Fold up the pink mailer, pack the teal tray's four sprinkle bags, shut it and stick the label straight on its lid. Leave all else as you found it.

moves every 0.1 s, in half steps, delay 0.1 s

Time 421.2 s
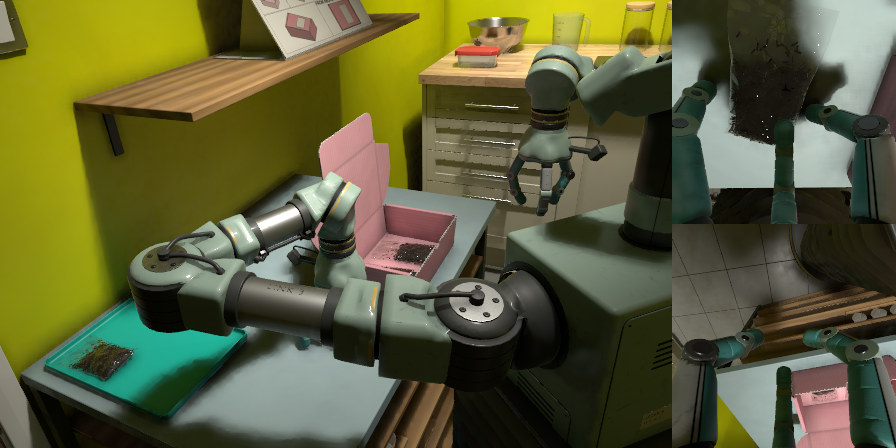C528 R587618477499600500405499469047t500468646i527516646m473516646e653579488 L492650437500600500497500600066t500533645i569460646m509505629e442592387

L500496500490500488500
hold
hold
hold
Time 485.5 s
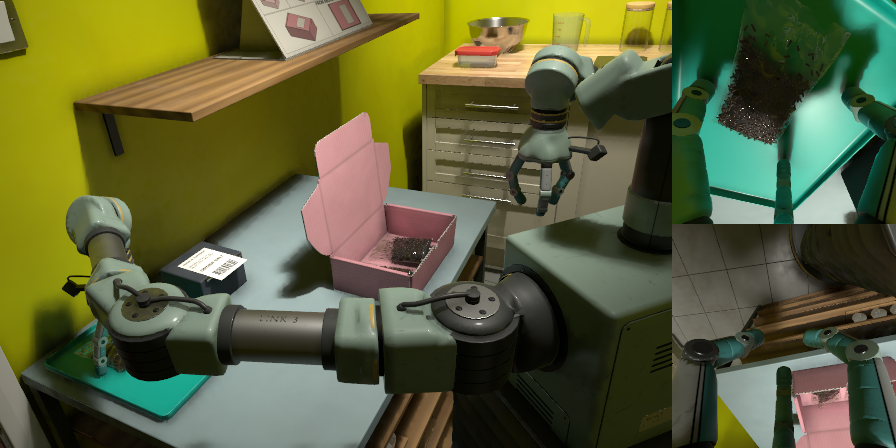C528 R587618477500600500405499469047t500468646i527516646m473516646e653580488 L401649433502600500454501589134t500574643i572458646m440465646e440598374

Lt500500503i499501501m499499502
Lm505503503
Lm504503502
hold
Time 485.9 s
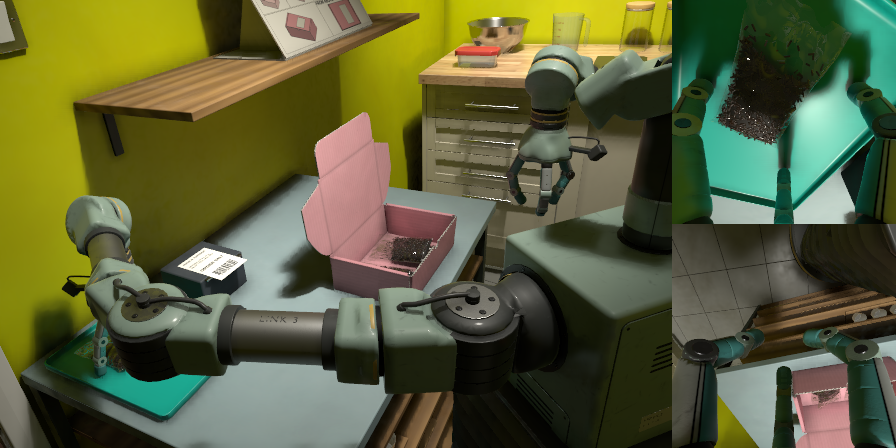C528 R587618477499600500405499469047t500468646i527516646m473516646e653580488 L401649433502600500454501589141t500576647i572458647m433462647e440598374

hold
Lm501500500
L502494499
L501482497
L499470496500498500500
L495464492501490502500
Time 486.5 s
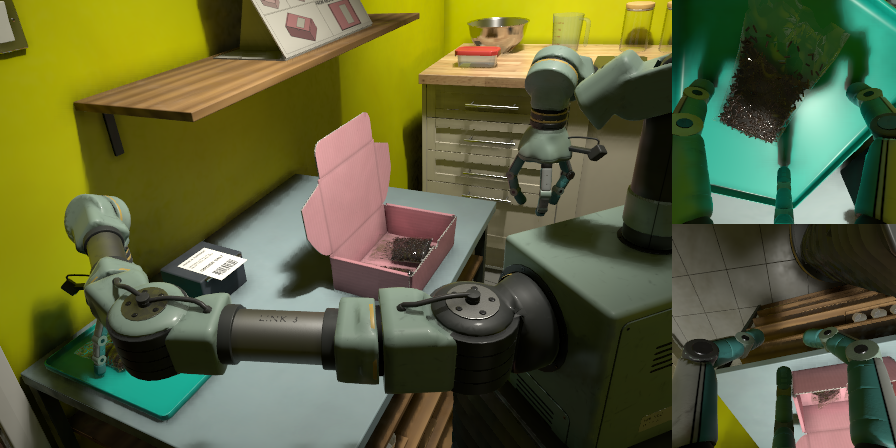C528 R587618477500600500405499469047t500468646i527516646m473516646e653580488 L401648433502600500454501589140t500576647i571459647m434462647e440598374

L491466489505482504500
L483472489506472506500
L480478491508466509500
L475484495508462509500
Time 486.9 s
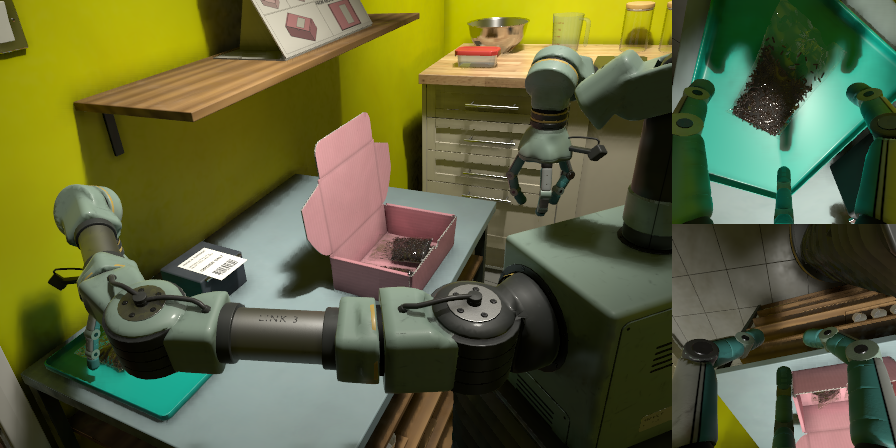C528 R587618477499600500405499469047t500468646i527516646m473516646e653580488 L398642431498600504441496581140t500576647i571459647m434462647e440596372

L473490496508460509500
L468490495508460509500
L463492495507460510500
L469492496507466510500
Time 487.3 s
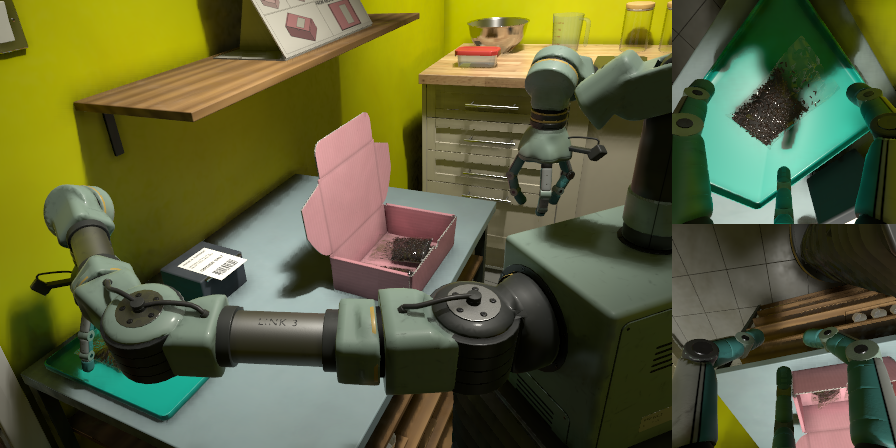C528 R587618477499600500405499469047t500468646i527516646m473516646e653580488 L393641431493599507425490566140t500576647i571459647m434462647e439597371

L476494499505474508500
hold
hold
L502496499
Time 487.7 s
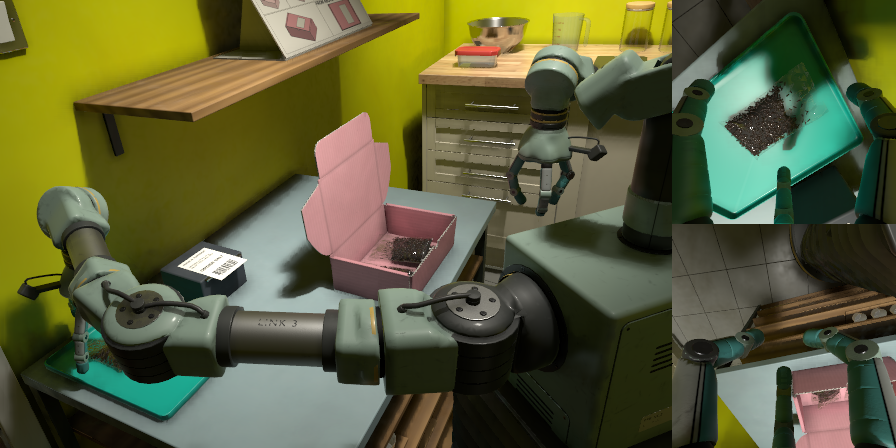C528 R587618477499600500405499469047t500468646i527516646m473516646e653580488 L388641431487599508417485554140t500576647i571459647m434462647e439597372

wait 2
L509498496500498500500t500493500i492504500m507504500
L516500492499498498500t500489500i489506500m510506500
L525504486499496498500m509505500
L528508484498496497500t500494500i492505499m503502500
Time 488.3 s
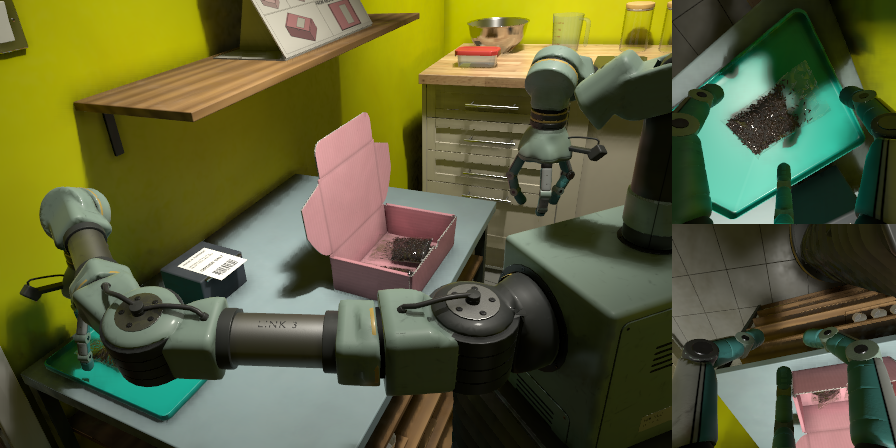C528 R587618477499600500405499469047t500468646i527516646m473516646e654580488 L390641430488599508416485553119t500566647i561464647m443467647e439597370

L527514487498494497500t500503500i499501500m502501500
L524516489498494497500t500500501i492505502m510506501
L517520494t500500499i497502500m501501500
L512522497501498497500t500497499
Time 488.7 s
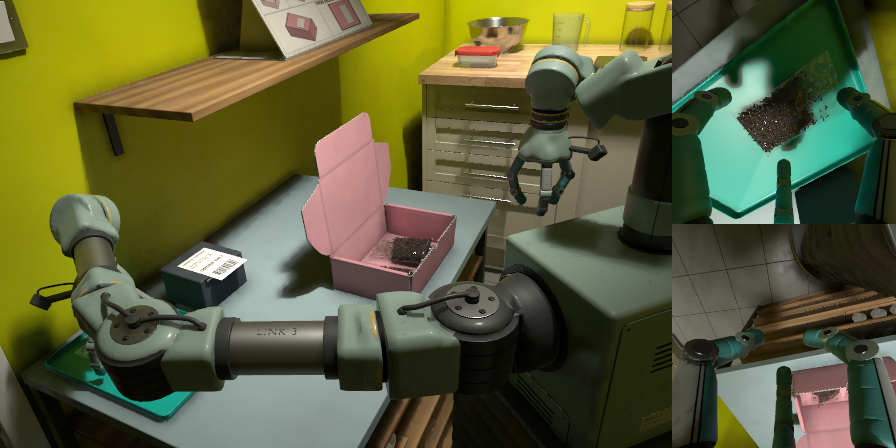C528 R587618477499600500405499469047t500468646i527516646m473516646e654580488 L394644428489599506415487550110t500566647i556468648m449470647e439599367

L508522497t500499499i501499499m499499499
L505516497t500493501i492504501m509505500
L503508498t500500501i500500499m499500500
Lt500501500m496498500
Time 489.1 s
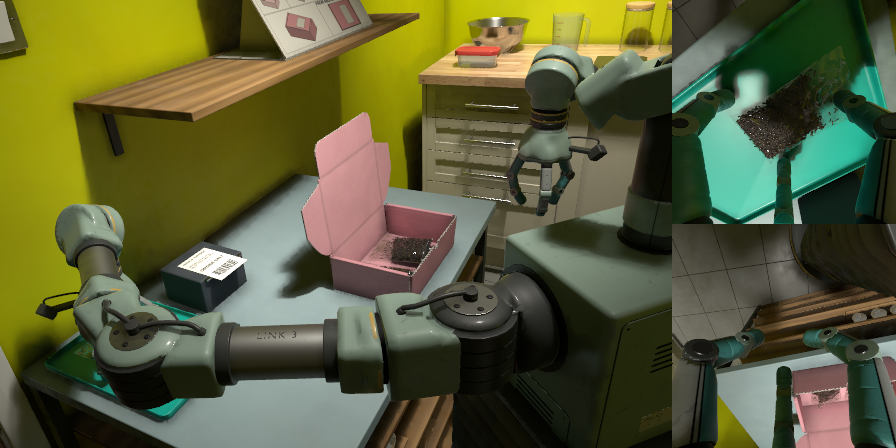C528 R587618477499600500405499469047t500468646i527516646m473516646e653580488 L395648427490599506414488550104t500561647i554469647m451472647e439600365

Lt500502499
Li501499500m495497499
Lm495497500
hold
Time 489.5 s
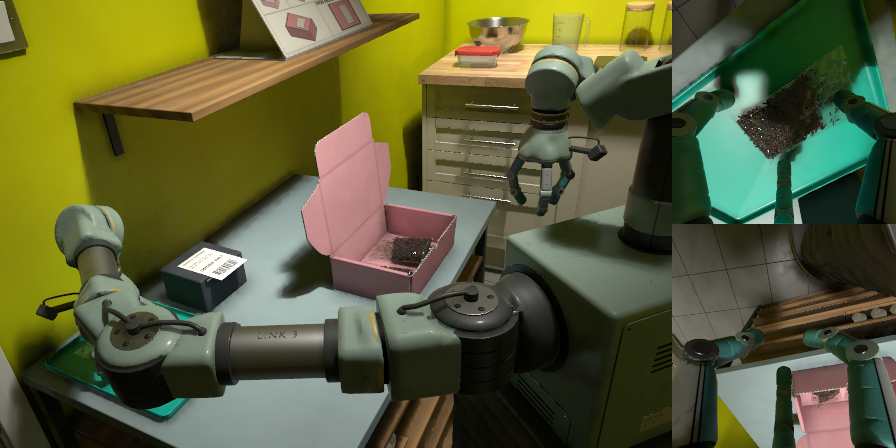C528 R587618477499600500405499469047t500468646i527516646m473516646e653580488 L395648428490599506414489550109t500563646i555469646m446469646e439600365

L500500500m497498500
hold
L498500501i500499501
Lm499499500
hold
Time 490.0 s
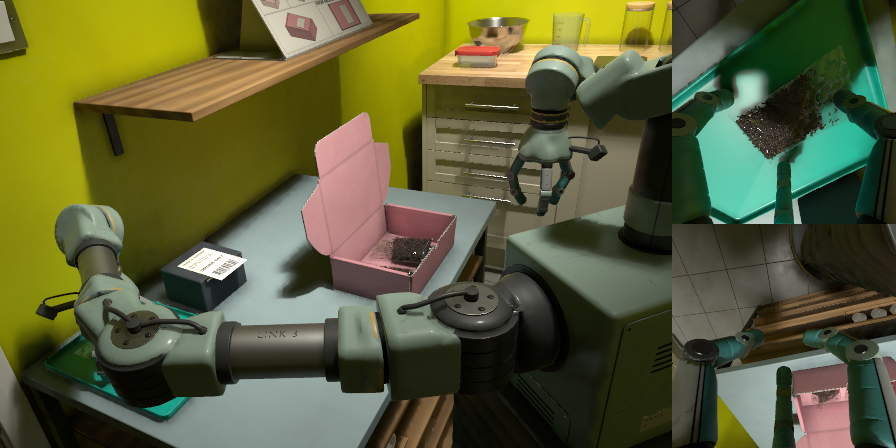C528 R587618477499600500405499469047t500468646i527516646m473516646e653580488 L395648428490599506414489550111t500563646i555468646m444467647e439600366

Lm501501500
Li500501501m502501500
Li493505500m507504500
Li500501500m510506501
Li491506501m510506501
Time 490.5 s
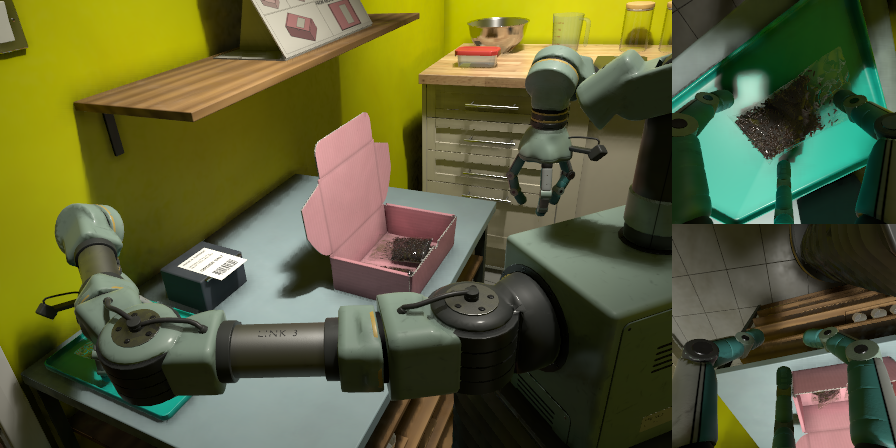C528 R587618477499600500405499469047t500468646i527516646m473516646e653580488 L395648428490599506414489550107t500563646i553469646m448470647e439600366

Li491506500m510506500
Lm510506500
Lm510506499
L502500499i495503501m510505499
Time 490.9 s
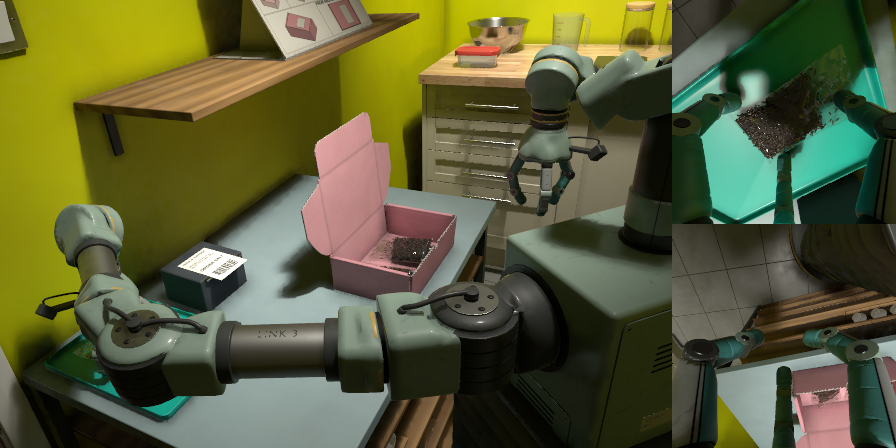C528 R587618477499600500405499469047t500468646i527516646m473516646e653580488 L395648428490599506414489550097t500563646i549472646m456475647e439600366

Lm510505499
Lm511503499
Li496502501m512501499
Lm508502500
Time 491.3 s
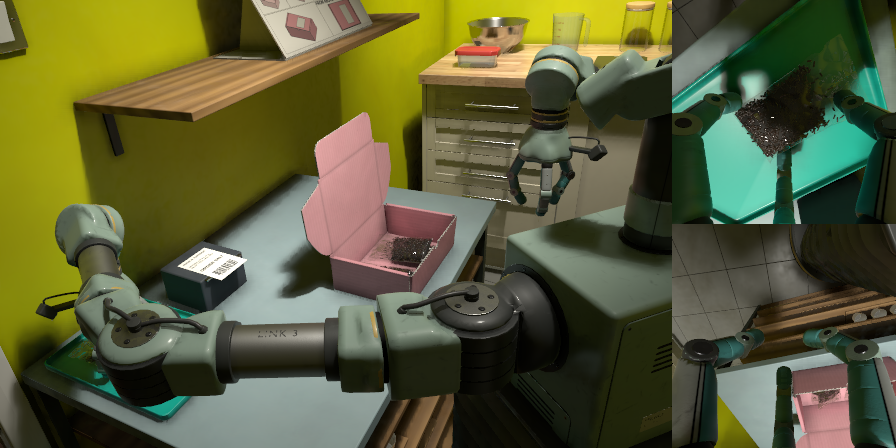C528 R587618476499600500405499469047t500468646i527516646m473516646e653580488 L395648428490599506414489550089t500563646i548473647m467480646e439600366

Lm505503501
Lm503504501
Lm503505501
hold
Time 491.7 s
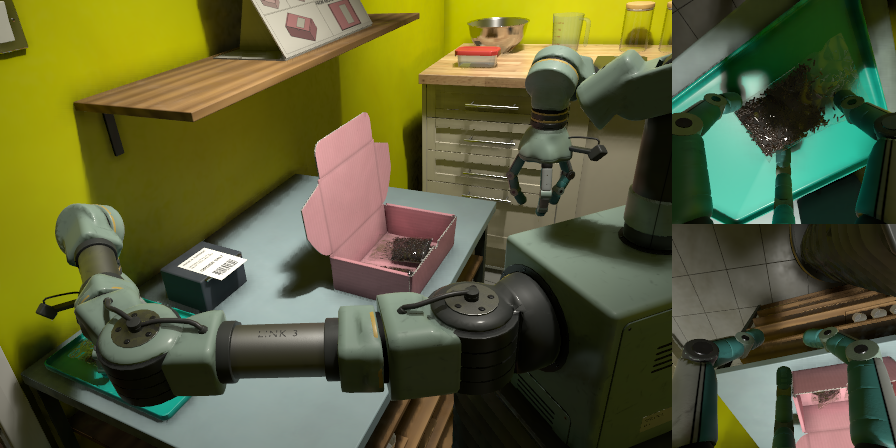C528 R587618477499600500405499469047t500468646i527516646m473516646e653580488 L395648428490599506414489550087t500563646i548473647m469482647e439600366

Li499500500m501500500
Lt500501500i501500500m499497499
Lt500502500i502499500m497496499
Lt500504499i503498500m496496499
Lt500505500i505498501m496497500
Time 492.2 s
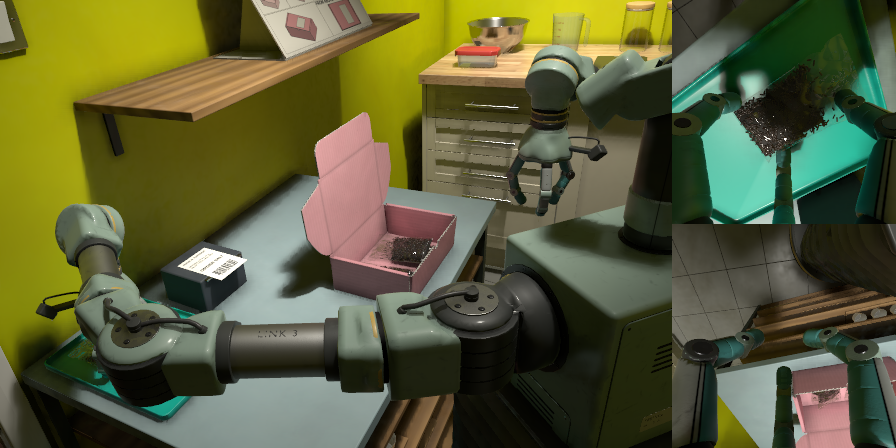C528 R587618477499600500405499469047t500468646i527516646m473516646e653580488 L395648428490599506414489550090t500564646i549472647m468480647e439600366

Lt500509500i513492500m483491500
Li518489500m475487500
Lt500501500i518489498
Lt500495500i513491497
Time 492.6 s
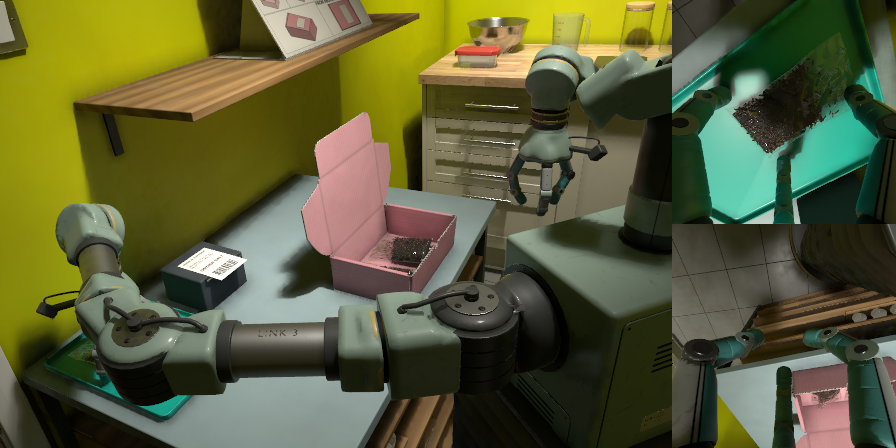C528 R587618477499600500405499469047t500468646i527516646m473516646e653580488 L395648428490599506414489550124t500573646i565463647m446469647e439600366

Li504496498m495497499
Li494503500m496497499
Li492505501m496497499
Li492505501
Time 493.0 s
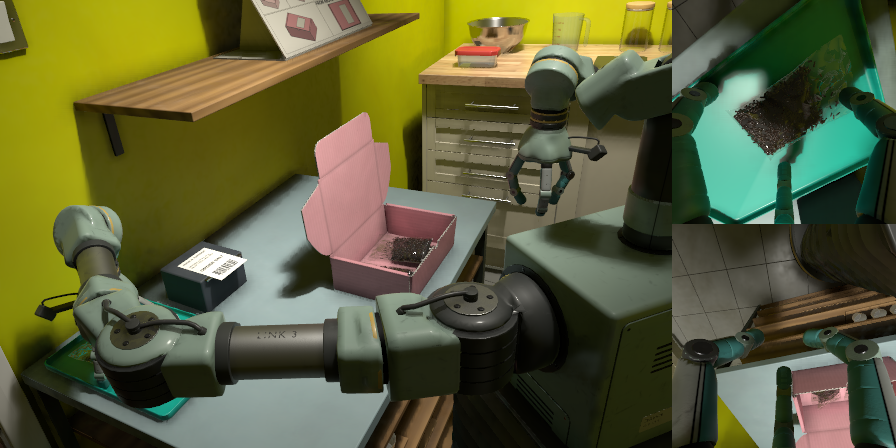C528 R587618477499600500405499469047t500468646i527516646m473516646e653580488 L394648428491599507414489550125t500568646i566461645m442467646e439600366

L502498499498502501500t500500501i493504502m498498500
L502490499500508500500i493504501
L500482500499516498500i494504501
L499476498498526497500m501500501
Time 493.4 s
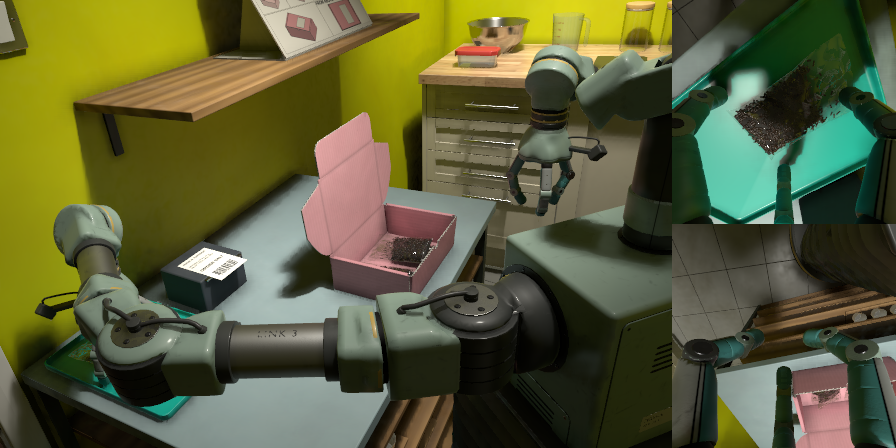C528 R587618477499600500405499469047t500468646i527516646m473516646e653580488 L394648428491599506415489552122t500568647i559466646m439465646e439600366

L498474497495534496500i500500501m502501500
L498480497495540496500i501499500
L499488498496542498500m501501500
L501492497497542499500i501499500
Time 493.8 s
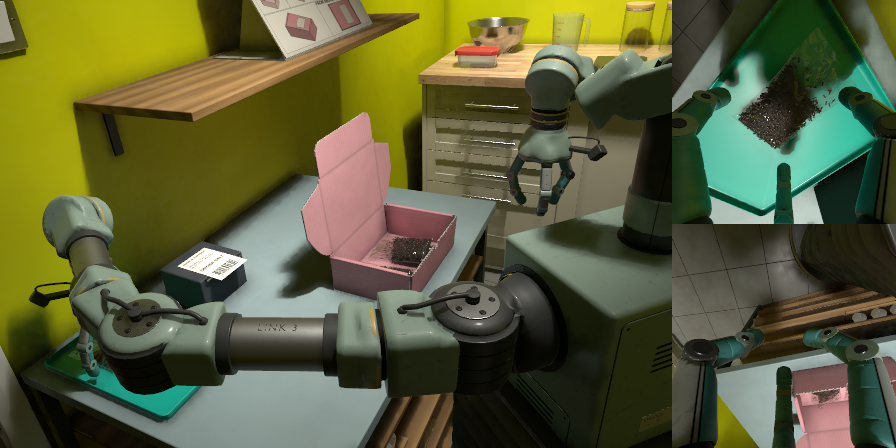C528 R587618477499600500405499469047t500468646i527516646m473516646e654580488 L394645428495600505428493569119t500568647i558466647m441466646e439598369

L501492497497542499500
L501494497496542498500
L501496497496540498500
L501496497496540498500
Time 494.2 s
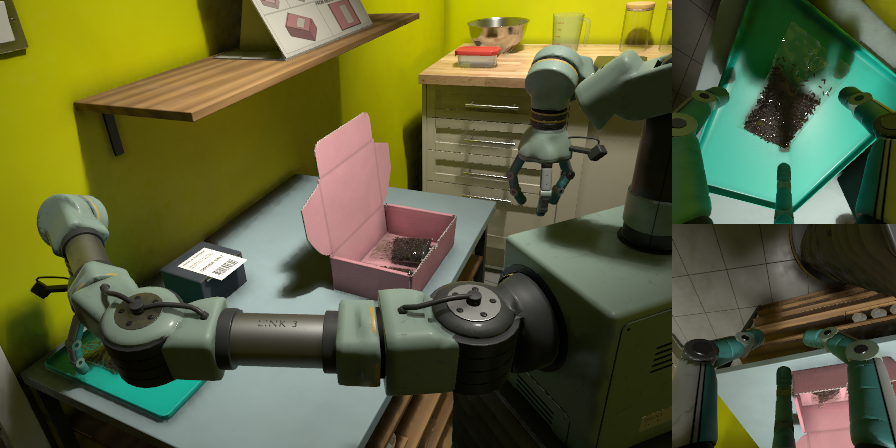C528 R587618477499600500405499469047t500468646i527516646m473516646e654580488 L393644427497600504452496588120t500568647i559466647m441466647e439597371

L501496497497540499500
L501496497497542499500
L503496498497542499500
L502496499497542499500
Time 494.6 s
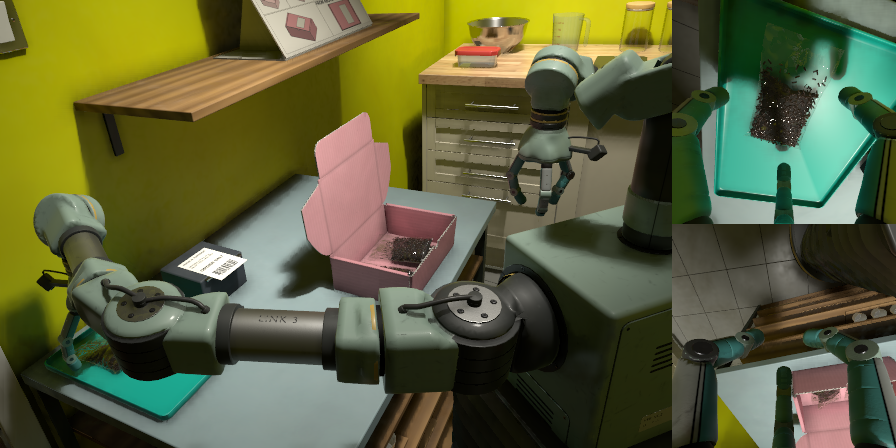C528 R587618477499600500405499469047t500468646i527516646m473516646e654580488 L393644427499600502476498597120t500568647i559466647m441466647e440596372

L502494499497540499500
L502496499497534499500
L501496497497526499500
L501496497497514499500
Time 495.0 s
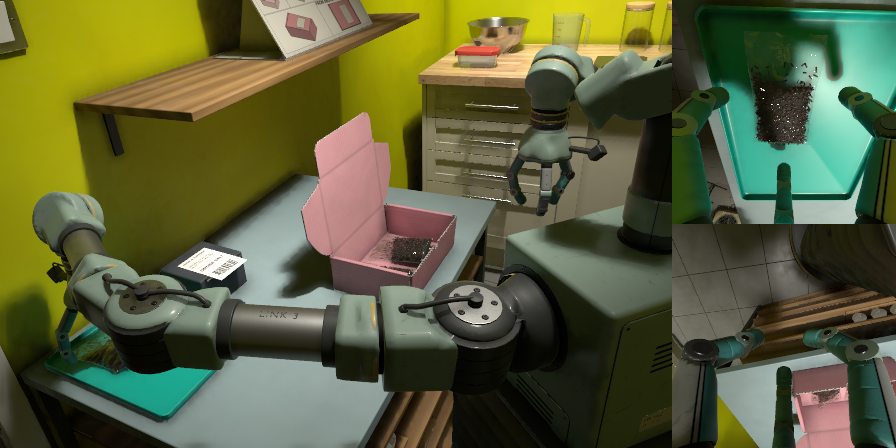C528 R587618477499600500405499469047t500468646i527516646m473516646e654580488 L393644427500600501496499600120t500568647i559466647m441466647e440595374

hold
hold
hold
L504498499t500495500i496502500m505503500
L504502499
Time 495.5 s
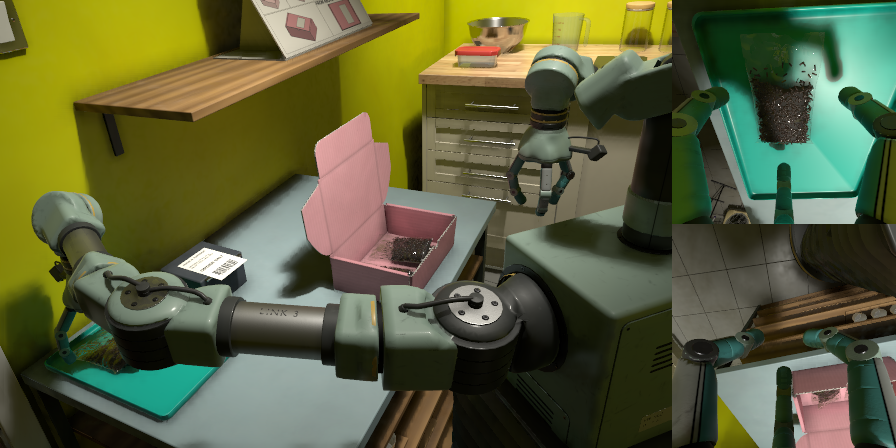C528 R587618477499600500405499469047t500468646i527516646m473516646e654580488 L393644427500600500500500600120t500568647i559466647m441466647e440595375

L503508498i497502500
L503512498t500499500i497502500m503502500
L505514497500498500500t500495500i493505501m508505501
L506516498t500502500i499501500m501501500
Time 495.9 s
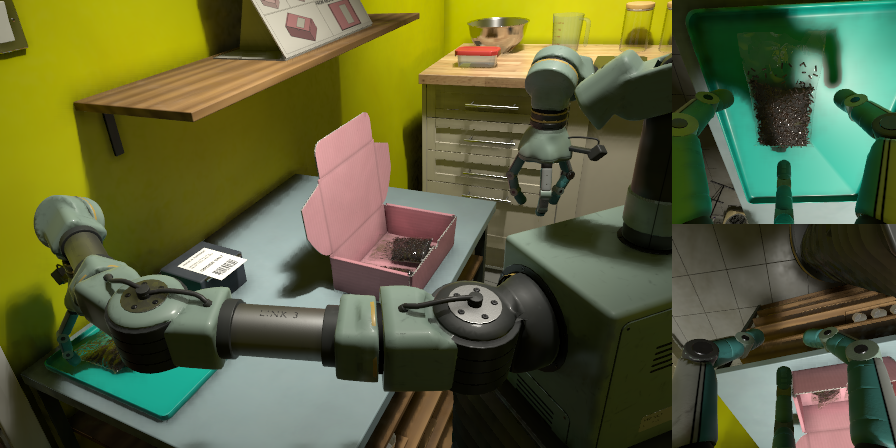C528 R587618477499600500405499469047t500468646i527516646m473516646e654580488 L393646427500600500500500600106t500562647i553469647m448470647e440596374

L504512499t500501500m498498500
L503508501500498500500
hold
hold
